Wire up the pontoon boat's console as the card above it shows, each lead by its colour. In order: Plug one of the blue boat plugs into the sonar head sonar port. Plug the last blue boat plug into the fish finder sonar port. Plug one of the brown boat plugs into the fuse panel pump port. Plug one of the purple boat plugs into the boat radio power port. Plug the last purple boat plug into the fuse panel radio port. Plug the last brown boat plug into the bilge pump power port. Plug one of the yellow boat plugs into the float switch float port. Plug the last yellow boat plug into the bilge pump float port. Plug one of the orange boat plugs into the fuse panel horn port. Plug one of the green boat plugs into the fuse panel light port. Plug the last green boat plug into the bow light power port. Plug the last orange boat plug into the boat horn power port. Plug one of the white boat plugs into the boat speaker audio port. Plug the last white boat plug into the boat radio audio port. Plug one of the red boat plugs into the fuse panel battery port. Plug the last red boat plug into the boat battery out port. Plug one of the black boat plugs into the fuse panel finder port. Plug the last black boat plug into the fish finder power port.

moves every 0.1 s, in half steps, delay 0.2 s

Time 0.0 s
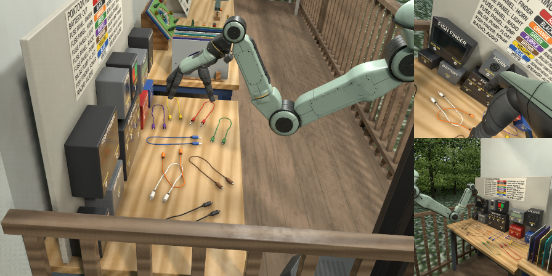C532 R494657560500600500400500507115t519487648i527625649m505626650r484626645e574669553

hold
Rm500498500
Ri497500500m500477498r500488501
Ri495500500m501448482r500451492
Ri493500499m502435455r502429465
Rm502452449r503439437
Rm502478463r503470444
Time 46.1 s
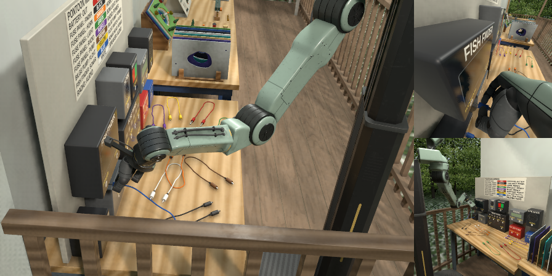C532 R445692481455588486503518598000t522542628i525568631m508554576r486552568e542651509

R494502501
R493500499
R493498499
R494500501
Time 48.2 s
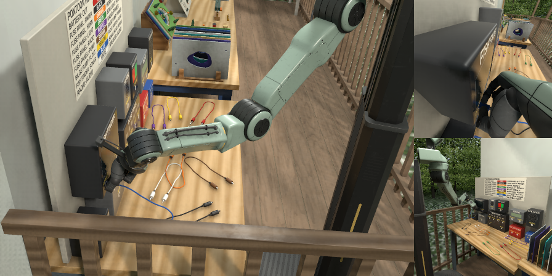C532 R440692481452587489508517598000t520543628i525568632m508554576r487551567e538646507

R493498499
R498498501t506515493i503484490
R498498501t502505498i501494497
Rt500500499i501500500
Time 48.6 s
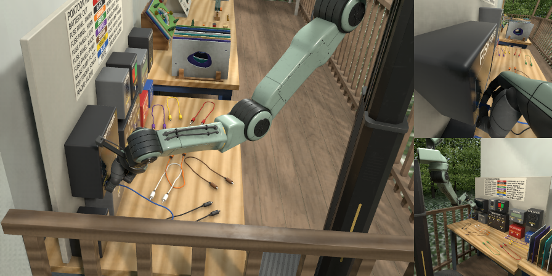C532 R440692481452587489508517598000t520543628i525568632m508554576r487551567e538646507

Rt500499500i501501500
R498500501t500499500i500502500
Rt500499500
Rt500497500i500504500
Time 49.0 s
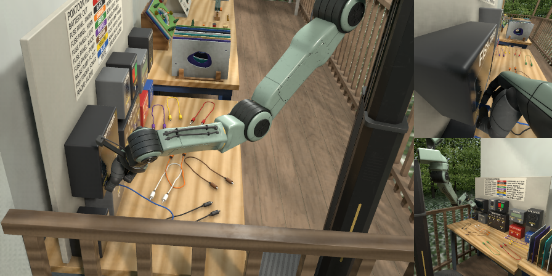C532 R440691481451587489508517598001t520541628i525568632m508554576r487551567e538647507

Rt501492502i499509500m500499504r500499503
Rt502491501i499511499m500499507r500498507
Rt502495500i499506499m500500507r500498509
Rt501500499i499501499m500500507r500498508
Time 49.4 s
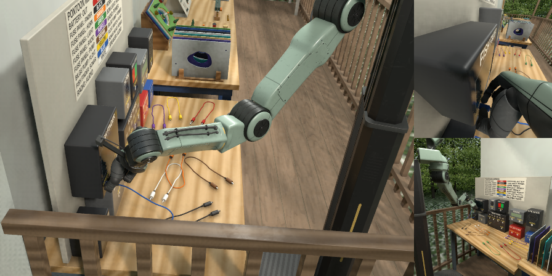C532 R440691481452587489508517598006t520538629i525573632m508553576r487551568e538647507

Rm500500507r500499505
R504498500t500502500r500500503
R526488501i500499500m500500504
R549480505500498500500r500500501
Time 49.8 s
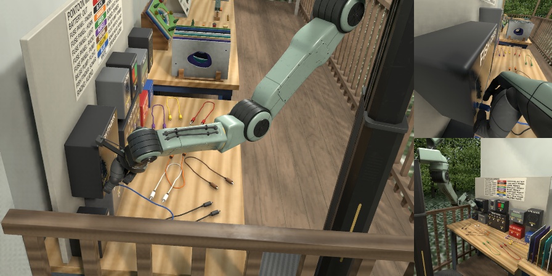C532 R440691481452587489508517598012t522534629i523579630m508553586r487548578e538647507

R557480511501488502500
R556486517503476501500
R553494525503468498500
R549504534504462500500
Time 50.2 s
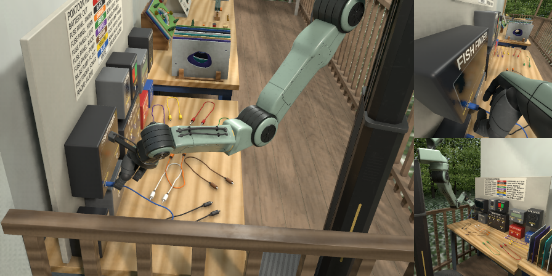C532 R449688482452586486503517598011t522535629i523578630m508552590r487548579e545654510

R549510541503458501500
R550518547503452501500
R549524553504450502500
R545530559504448502500
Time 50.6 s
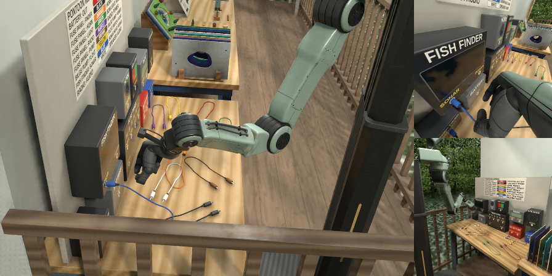C532 R460688488458587475476515596011t522535629i523578630m508553590r487548579e560666522

R546534564504444502500
R546534564502442503500
R542532561502444503500
R538530559502448503500
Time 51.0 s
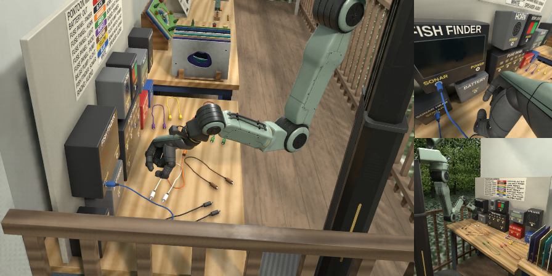C532 R470693498468588464443513581011t522535629i524578630m508553590r487548579e579676540

R537528553500454504500
R537526548500456504500
R536526546502456503500
R533526546502458503500
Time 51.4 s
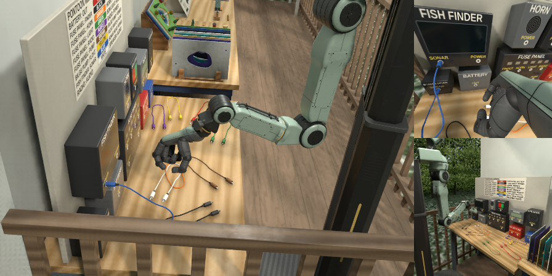C532 R480700511483588455414510551011t522535629i524578630m508553590r487548579e596678550

R532528544500458504500
R532528544499458503500
R535528545501456502500
R536526546502454503500
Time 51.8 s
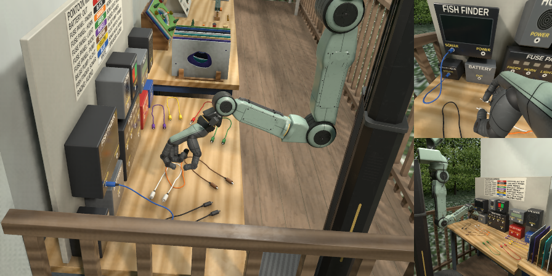C532 R489707522498587452401506515011t522535629i524578630m508553590r487548579e604678551

R539528549499452503500
R540530551499450503500
R541534555499446503500
R543540559498442501500
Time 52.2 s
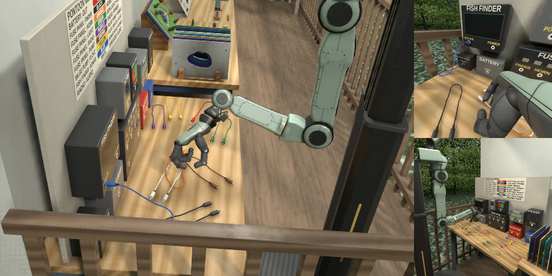C532 R498713533512587453402503481011t522535629i524578630m508553590r487548579e602678550

R536546551500446500500
R524552539500454500500
R516542523500468500500
R509522511502484499500
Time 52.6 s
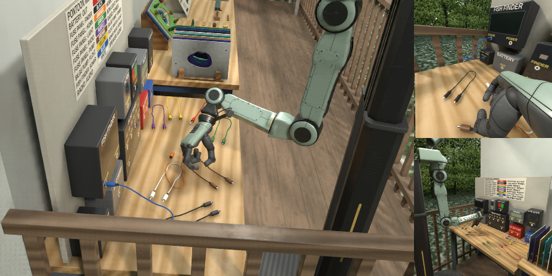C532 R508722545527587460418500443011t522535629i524578630m508553590r487548579e592678553

R505508504
R501502502502498499500
hold
hold
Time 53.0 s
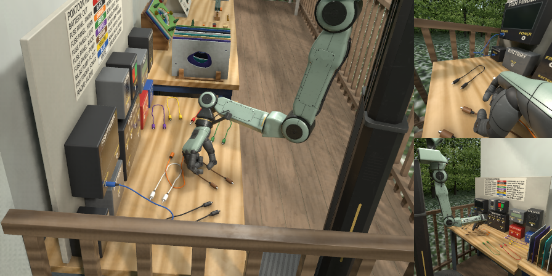C532 R510728549533587464428499431011t522535629i524578630m508553590r487548579e587678556

R502502499
R514514488500498500500
R527526475
R531530469502496499500
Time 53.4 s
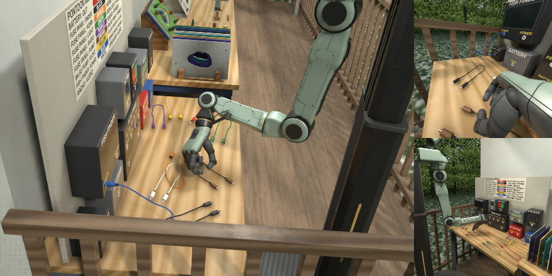C532 R510728549533587465428500431011t522535629i524578630m508553590r487548579e587678556

R529530470
R519528480500498500500
R508526491
R503518498
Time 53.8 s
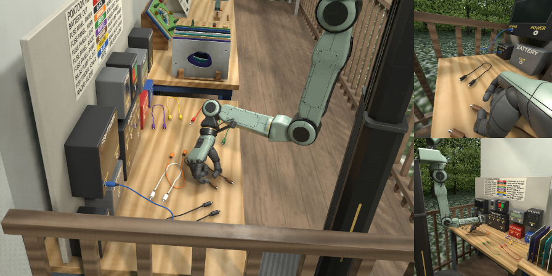C532 R516733544535588466430501429011t522535629i524578630m508553590r487548579e593678553

R502512499t500501500i500498500
R500506500t500504500i500495500
R500504500
Ri500495500
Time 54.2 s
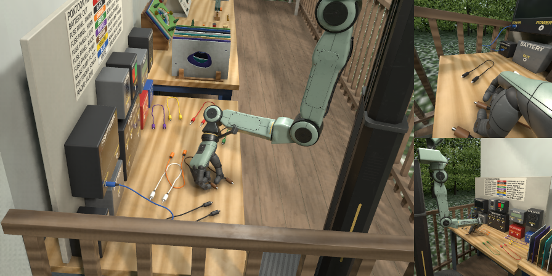C532 R518739542535587466430500429011t522535629i524577631m508553590r487548579e594678552

Rt500502500i501495500
Rt500502500i501495500
Rt500502500i501495500
R502502499t500499500i500499500
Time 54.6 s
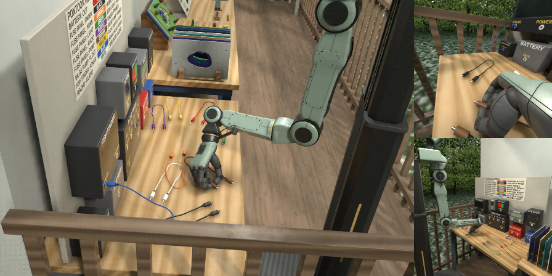C532 R518739542535588466430500429004t523539629i524571631m508553590r487548579e594678552

Rt500501499i500498498m500500499r500500499
Rt500504498i500496497m500499496r500500497
R500502500t500505498i501494497r500500496
Ri501495498m500500496
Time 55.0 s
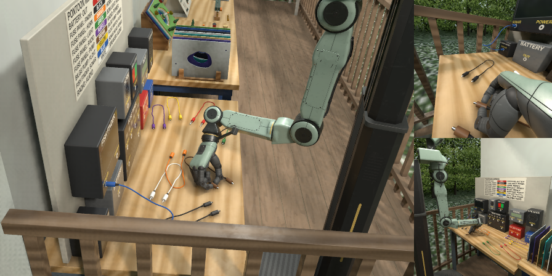C532 R518739542535588466430500429002t523539629i525569631m508553590r487548579e594678552

Rt500506498i501494498m500500496r500500497
R500498500t500508497i501494497m500500496r500500497
R500486500i501493497m500500496r500500497
R500470500t501506498i501495498m500500496r500501497
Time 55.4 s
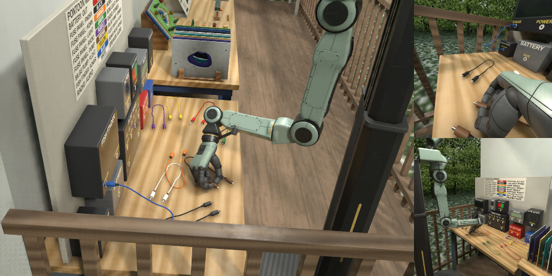C532 R518739542535588466430500429001t523540628i525567630m508552585r487548575e594678552

R501452502t501503499i500497499m500500496r500501497
R502434503m500500497r500501497
R502410508m500501498r500501497
R504390511498500501500t501505498i501496497m500501498
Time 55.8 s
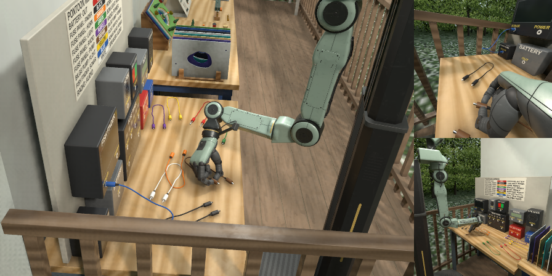C532 R518733542535588467430500429000t522541628i525567631m508552579r487549571e595678552

R506380515499504505500t501506498i501495497m500501498r500501498
R509376516499510510500i501494497m500501499r500502499
R510376517496518516500t501507497i501493497m500501499
R508376518491522521500t501508496i501492496
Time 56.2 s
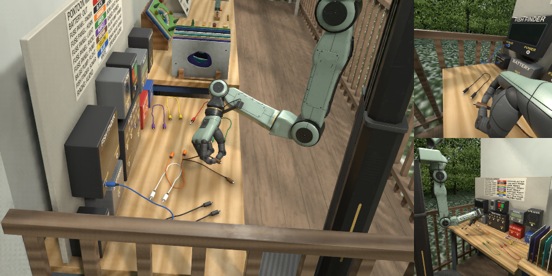C532 R519710544531589466429498430001t522540628i525567630m508553577r487550568e595678552

R508380518488522523500
R507384521483520523500t502509497i502492496
R505384520479516519500
R505382518474514515500
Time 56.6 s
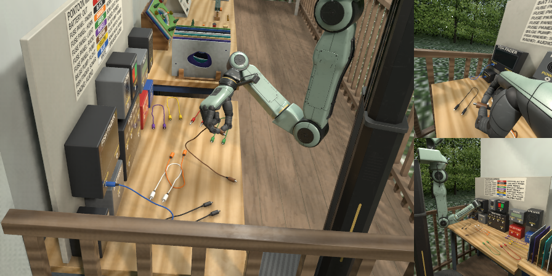C532 R520682548510590458420483442001t522541628i525567630m508554576r487552568e597678551

R505380518472518504500
R503380521474524494500
R500382525478524490500
R496384530480522489500
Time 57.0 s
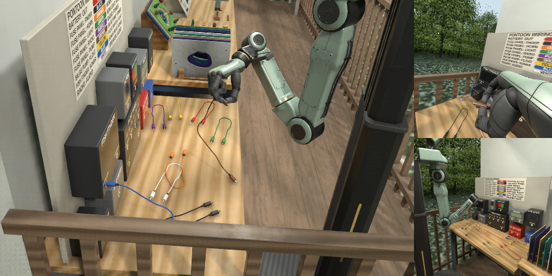C532 R520658551495583445417466456000t522541628i526567631m508554576r487552568e593678556

R484392544481524488500
R471414558488528486500
R457472561498538488500
R448532557507546489500
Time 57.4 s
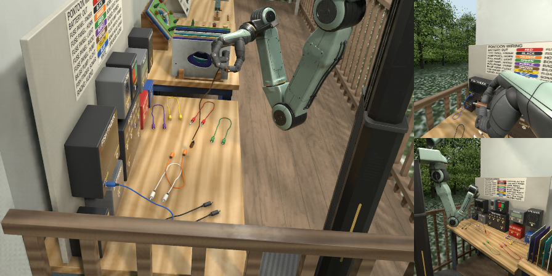C532 R519629558488574434407468480000t522541629i526567631m508554576r487552568e579674573

R449562548510546485500
R451570539512544481500
R453578538512542477500
R454590540509540467500
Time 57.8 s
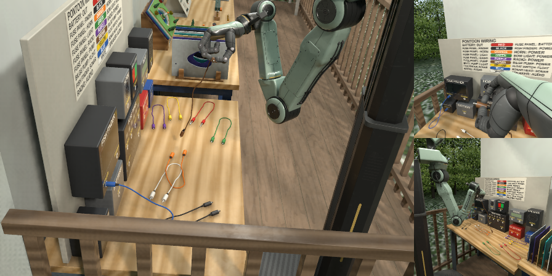C532 R508632571477577441403478510000t522541629i526567631m508554576r487552568e577673576

R452598541503540461500
R451602539500542468500
R453606538499546478500
R456608536500548488500
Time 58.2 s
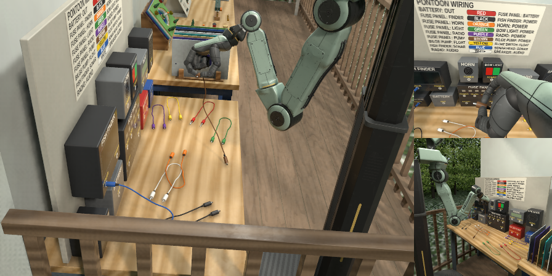C532 R498652581480585451408501538000t522541629i526567631m508554576r487552568e577675568

R457608534500550496500
R459610533501552497500
R456612532502552499500
R453612531500552500500
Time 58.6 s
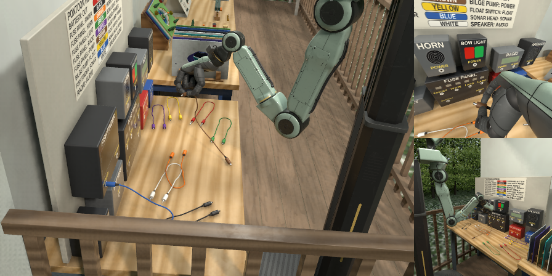C532 R487675589474586456427513567000t522541629i526567631m508554576r487552568e584677560

R453612531500552500500
R452610532500552500500
R451606530500550500500
R448596525500548500500t503509496
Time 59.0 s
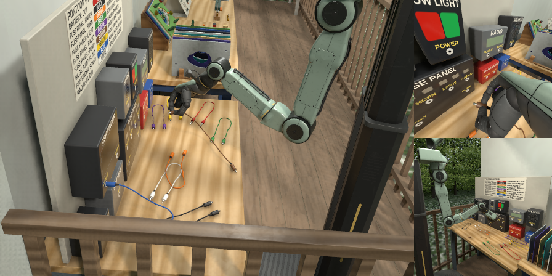C532 R476699597461586468459515590000t522541629i526567631m508554576r487552568e588678555

R447588521500544500500
R447574516501534502500
R447558512501524502500
R460536507500516500500
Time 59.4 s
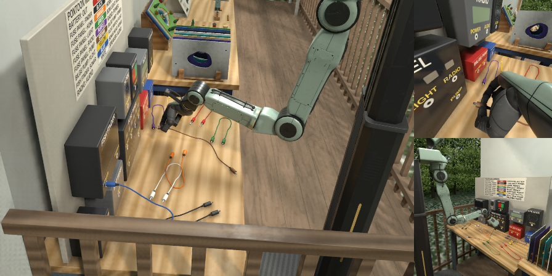C532 R465718603453586480489517598000t523541629i526567631m508554576r487552568e579676557

R480516502
R494506497502502499500
R499502498t501507497i500493497
Rt501504498i499496498r500500499
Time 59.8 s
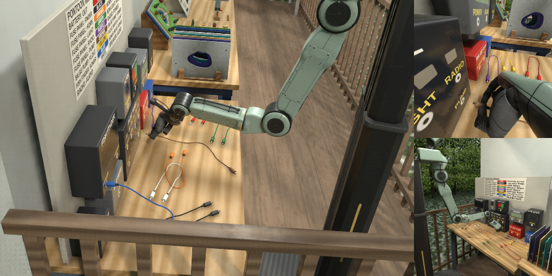C532 R455729606450586488505517598000t523541629i526567631m508554576r487552568e569674559

hold
Ri501496498m500500501r500499500
hold
R495500499499500498500
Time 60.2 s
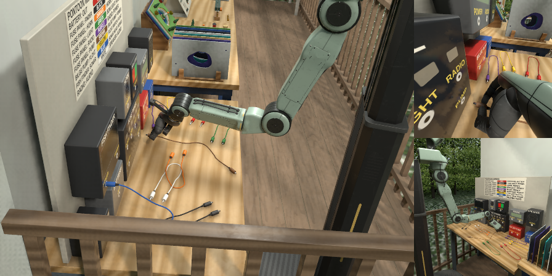C532 R455730606450586488506517598001t523541629i524567631m508554576r487552567e569674559

R486500499499500494500
R481498499500500491500
R481498499500500491500
R483498498
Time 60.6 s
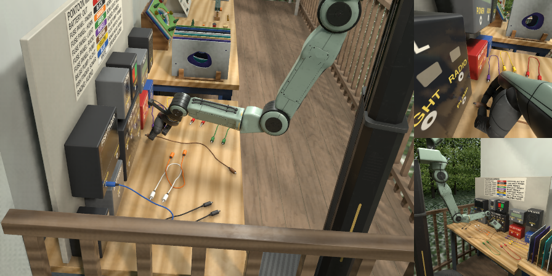C532 R454730606452587488506517598001t523541629i525567631m508554577r487551567e566673559

R486500499
R491498500
R493498499
R493500499
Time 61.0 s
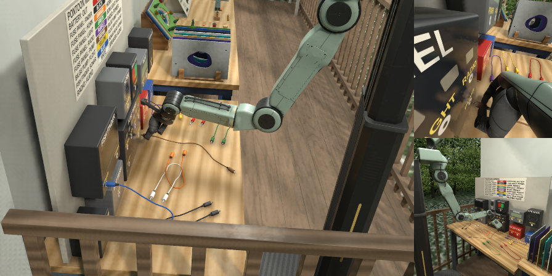C532 R450730605455588488507517598001t523541629i525567631m508554577r487551567e561671560

R492500502
R491498500
R490498499r500500501
R493500499
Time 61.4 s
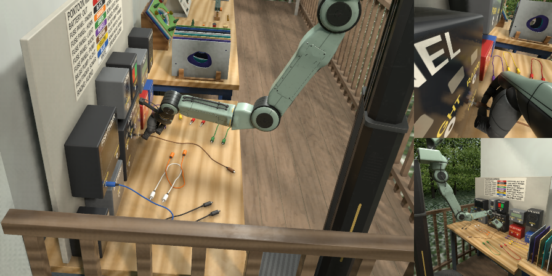C532 R448730605455589488507517598001t523541629i525567631m508554577r487551567e559670561

Rt501505498i501495497
R496500500t501506498i501494497r500501500
Rt501507498i501493497m500500499
Rt501508497i501492496
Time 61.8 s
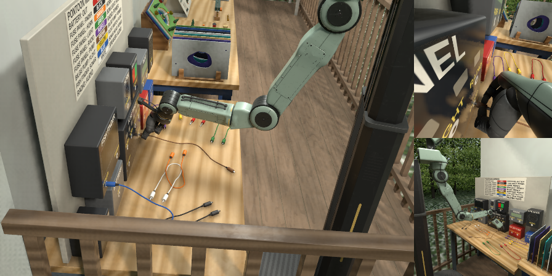C532 R447730606455588488507517598001t523541628i525567631m508554577r487551568e558670561

Rt503514494i503487493m500500501r500499500
R496500500499500503500t503520489i504481488m500500501
R493498499
R487496498501500502500t503520489i501479486m500500499r500500499
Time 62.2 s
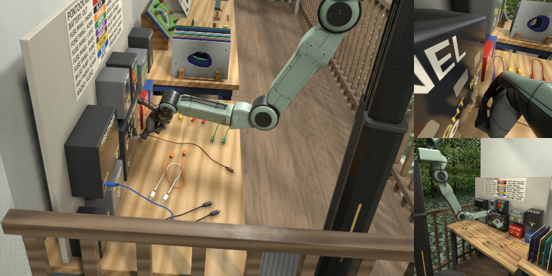C532 R447730606455588488507517598000t523542628i525567631m508554576r487552568e558670561

R487498498i503480487
R484498500t505520489r500501499
R482498501
R480498502
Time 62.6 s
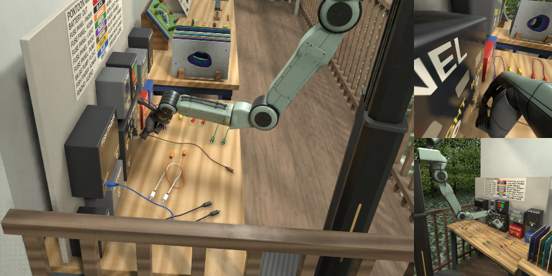C532 R447729605454588488507517598000t522542628i525568631m508554576r487551567e558670561

R484498500
R487498501
hold
hold
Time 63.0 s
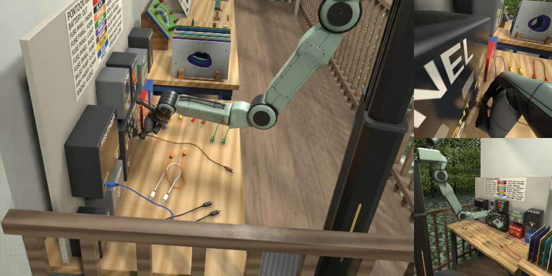C532 R445729606454588488507517598000t522542628i524568631m508554576r487552567e556669561

R494498501
R498498501t504515492i503484491
Rt501505498i501494498
R498498501t499500500i499500500
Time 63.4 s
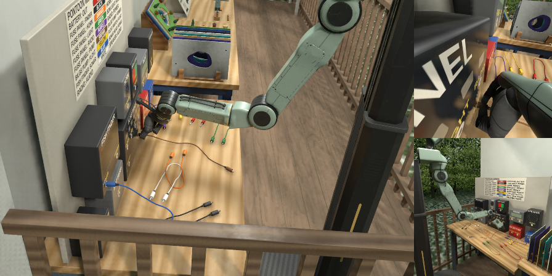C532 R445729606454588488507517598000t522542628i524567631m508554576r487552567e557669561

Rt499499500i499501500
hold
Rt500499499i500501499
Rt500497499i499503499
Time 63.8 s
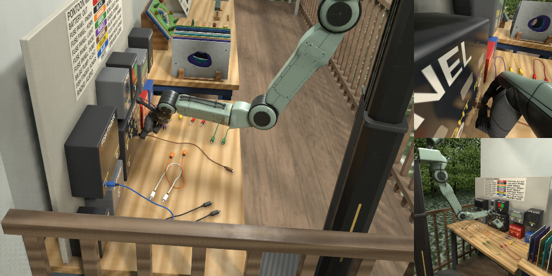C532 R445729606454588488507517598002t521541629i524569632m508554576r487552567e557669561

Rt501493500i499509499m500499504r500498504
Rt501492501i499509499m500500507r500497507
Rt501496501i499506500m500500507r500497509
R504498500t501500500m500500507r500499507
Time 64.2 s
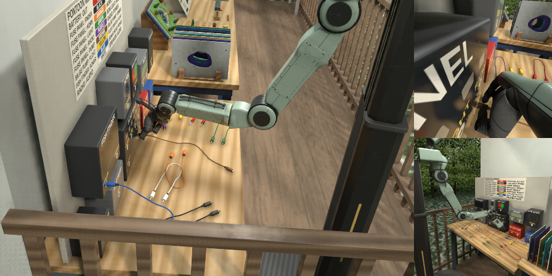C532 R445729606454588488507517598009t522536628i524574630m508553578r487551569e557669561

R524488502t500502500m500499506r500500505
R545476507500498500500m500499505r500500503
R555468512501486502500i500499500m500499504r500500502
R553466520503472501500
